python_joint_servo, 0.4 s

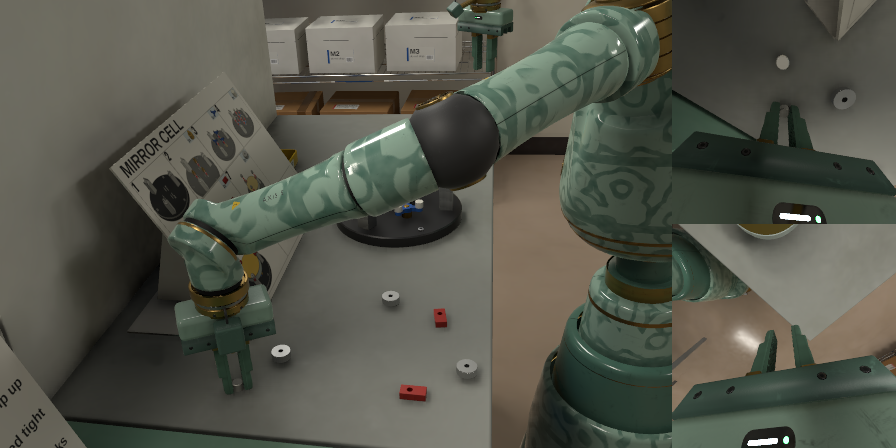R joints 106 72 -103 122 -121 104 -55, 388 -329 159, 0 0 -100, 95 -31 0, 22. L joints 83 71 -103 60 121 -78 -37, 435 610 14, 1 0 -100, -73 -68 0, 13. Torso joints 369. Base. Camera -18 1125 587, 43 -77 -48, -89 -45 -8
right.servo_j([1.855, 1.251, -1.793, 2.123, -2.114, 1.814, -0.955])
right.gripper.move(0.022)
left.servo_j([1.443, 1.234, -1.793, 1.050, 2.115, -1.362, -0.642])
left.gripper.move(0.013)
torso.move(0.369)
base.move(0.000, 0.000, 0.000)

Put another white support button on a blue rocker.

left.servo_j([1.474, 1.255, -1.787, 1.095, 2.105, -1.400, -0.599])
left.gripper.move(0.000)
